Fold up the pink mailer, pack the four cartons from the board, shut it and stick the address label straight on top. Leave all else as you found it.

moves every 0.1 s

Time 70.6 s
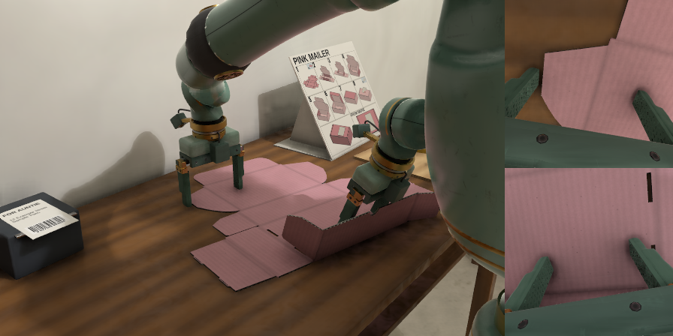C523 R551610459475593527575501566089e634570433 L485615488504600497580499561110e492528422

L499501501
hold
L499502500
hold
L499502500
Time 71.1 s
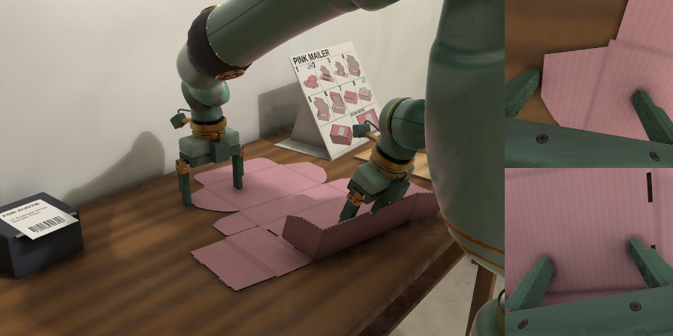C523 R551610459475593527575501566089e634570433 L485616488504600497579499561110e492528422

hold
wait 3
L500501500
L501501501
L502501502
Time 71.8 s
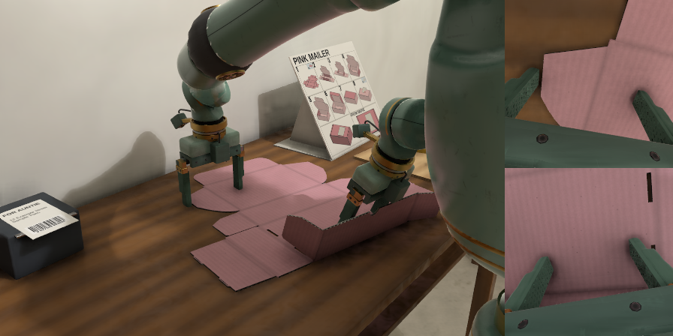C523 R551610459475593527575501566089e634570433 L485616488503600496579499561110e492528423

L503501503
hold
hold
L501501501
L502501502
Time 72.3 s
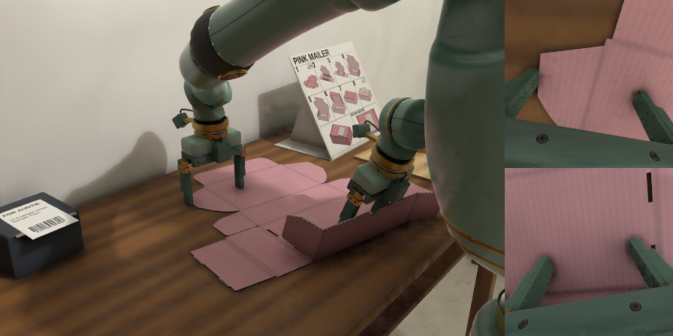C523 R551610459475593527575501566089e634570433 L486616488503600496579499561110e493528423

hold
hold
L502501502
hold
hold
hold
L503501502
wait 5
L503500503
L503499503
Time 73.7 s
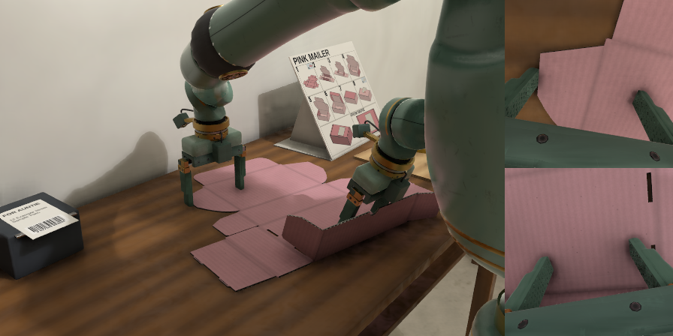C523 R551610459475593527575501566089e634570433 L486616488503600496579500561110e493528423

L503497503
L503496502
L503495502
L503495502
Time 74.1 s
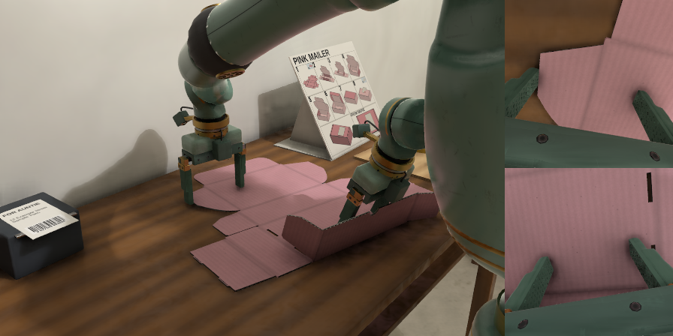C523 R551610459475593527575501566089e634570433 L486614489503600496580500561110e492527423

L504495502
L504494503
L504494503
L505493503
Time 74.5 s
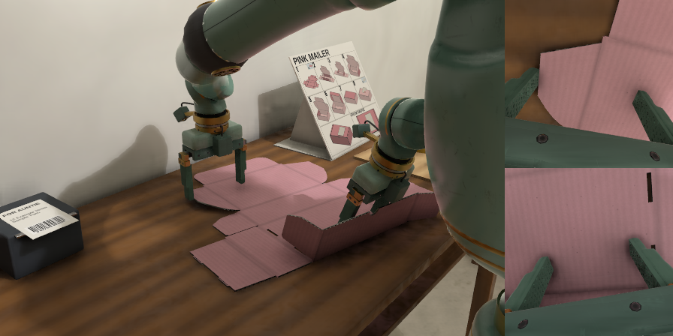C523 R551610459475593527575501566089e634570433 L486612489503600496580500560110e491526422

L505493503
L506493504
L506494504
L506494504
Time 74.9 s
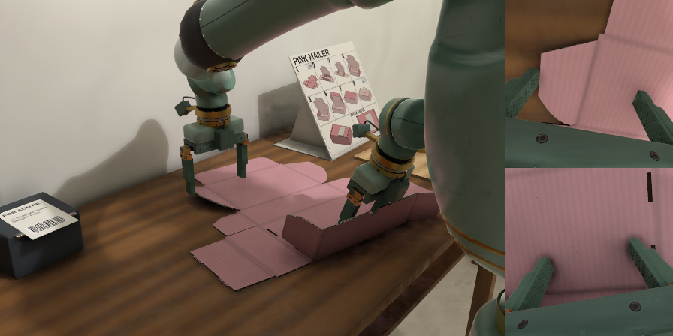C523 R551610459475593527575501566089e634570433 L487609490503600496580500560110e490525422

L507494504
L507494505
L507494505
L508495505
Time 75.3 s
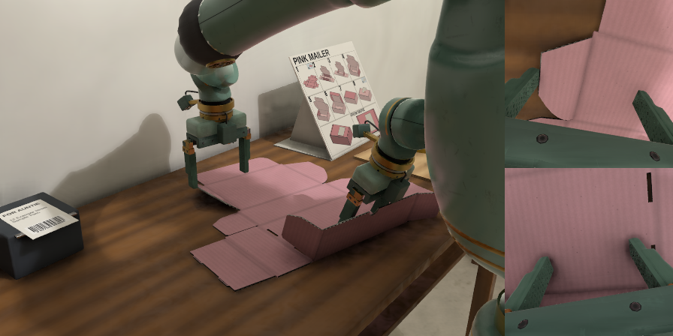C523 R551610459475593527575501566089e634570433 L488607491503600496580500561110e489524423

L507496505
L507497505
L507498505
L503498503
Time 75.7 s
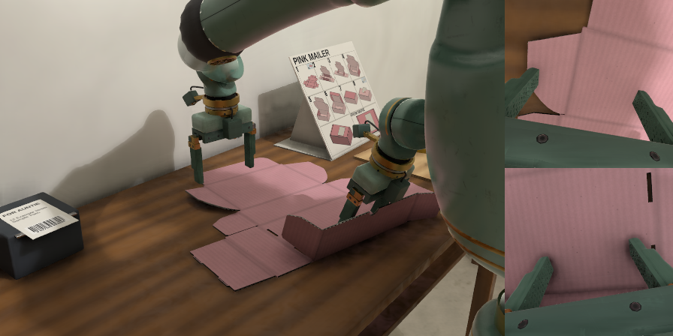C523 R551610459475593527575501566089e634570433 L491605492503600496580499560110e490523423

L501498501
hold
hold
hold
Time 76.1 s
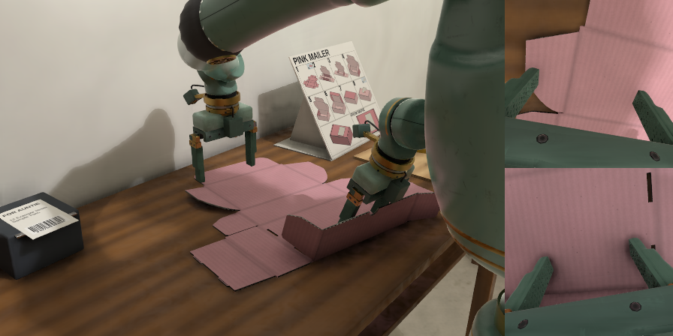C523 R551610459475593527575501566089e634570433 L491604492504600497579499561110e490523423

L493501497503500496487
L488500493507500493474
L484500490509500492500
L484500490509500492487
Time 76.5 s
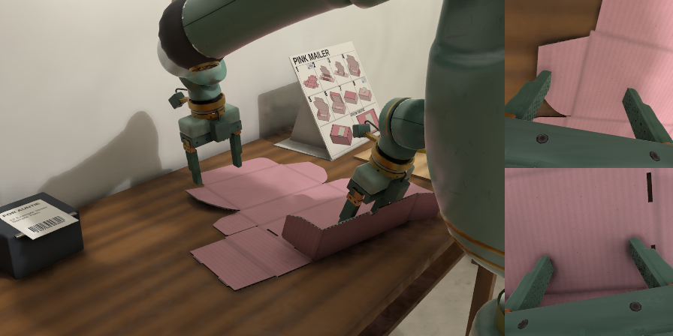C523 R551610459475593527575501566089e634570433 L487604490513599506579486560072e484524417

L485500491508499491500
L485500491508499491486
L485499491508500491500
L485499491508500492488
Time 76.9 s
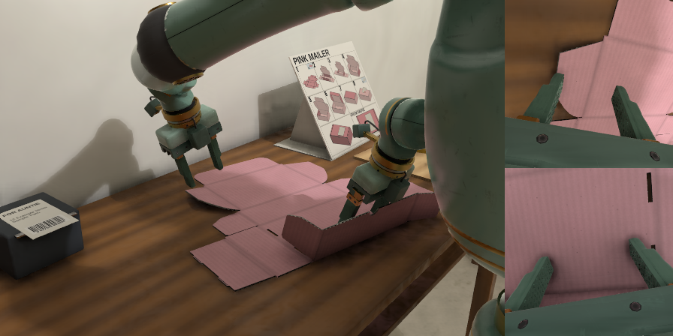C523 R551610459475593527575501566089e634570433 L481603486524596516576471558057e479526407

L485500491508500492500
L486501492509499491489
L488504493509499490500
L490507494509499490493
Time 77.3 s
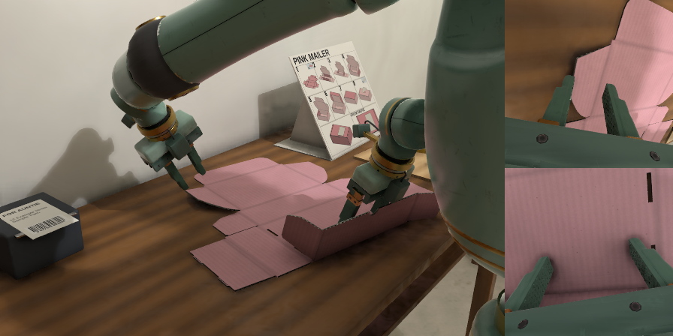C523 R551610459475593527575501566089e634570433 L475604483537588530570453553027e477529401

L492510496509500490500
L494513497508500490497
L497515500506500492500
L499516501504499495500
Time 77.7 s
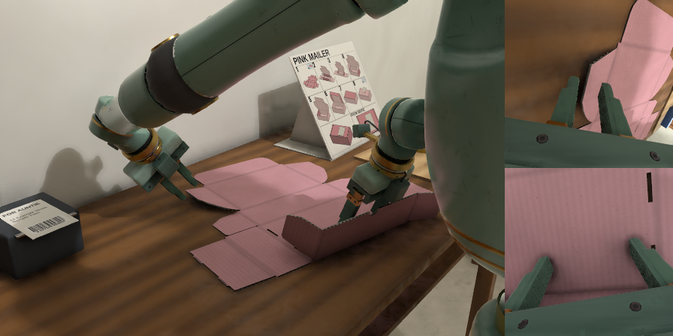C523 R551610459475593527575501566089e634570433 L474608482548579538563439548024e482534403

L500510501
hold
L499501500500500500500
hold
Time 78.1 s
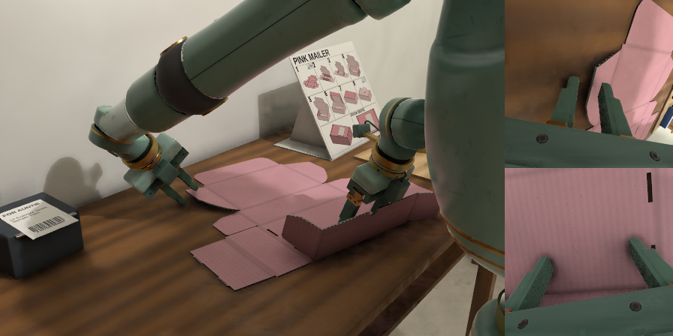C523 R551610459475593527575501566089e634570433 L474610482548578539562438547024e484535406

hold
L500500501
L501500502
L503500503
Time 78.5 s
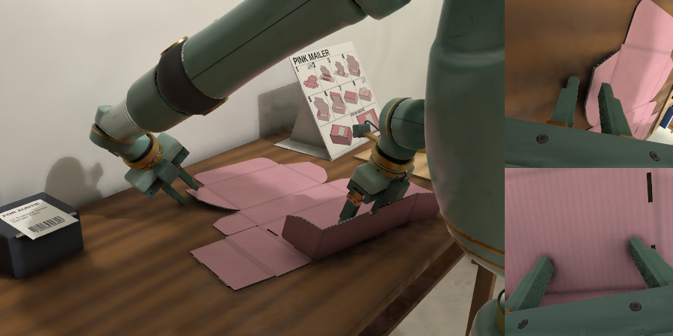C523 R551610459475593527575501566089e634570433 L474610482548578539562438547024e485535406

L505500503
L505501503
L504501503
L504501504
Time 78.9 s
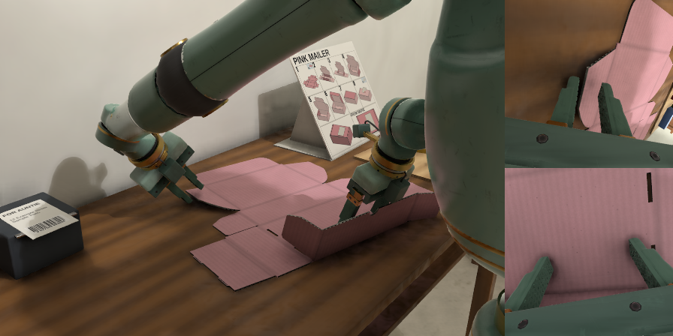C523 R551610459475593527575501566089e634570433 L476610484548578539562438548024e485536406

L504500503
L503498503501500499500
L502496502
L502495502501500499500
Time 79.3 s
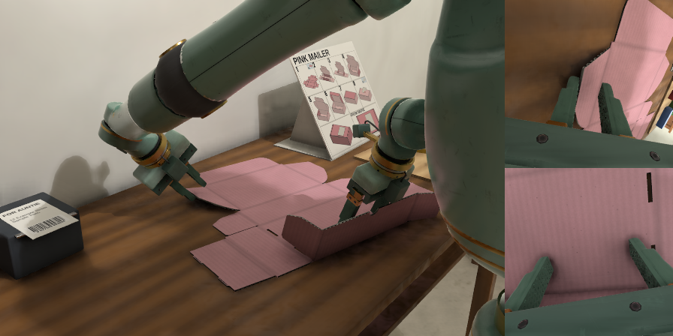C523 R551610459475593527575501566089e634570433 L478609484549578540562437547025e484536405

L503496502
L504497503501500498500
L505498504
L505500505
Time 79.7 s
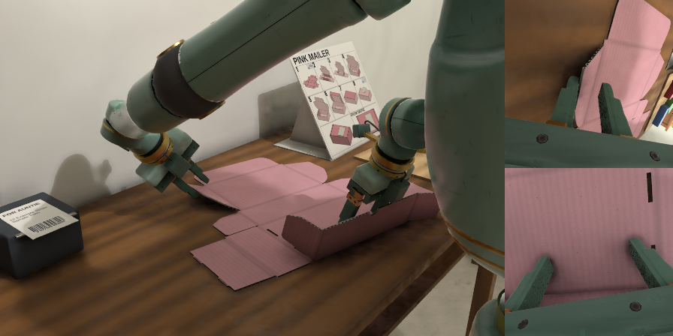C523 R551610459475593527575501566089e634570433 L479608485550576541561436546025e484536404

L505501505
L504502505
L504502505
L504502505
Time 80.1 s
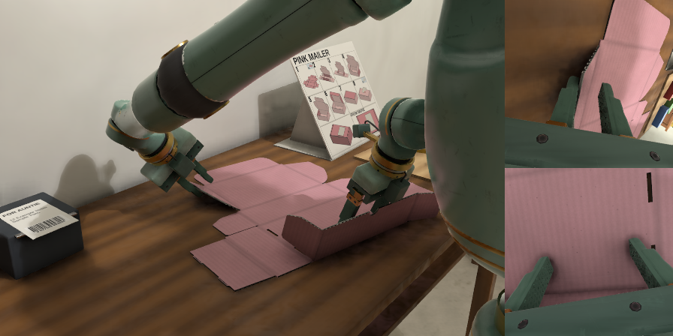C523 R551610459475593527575501566089e634570433 L481608487550576541561435546025e485536406

L504503504
L504504504
L499499500
hold
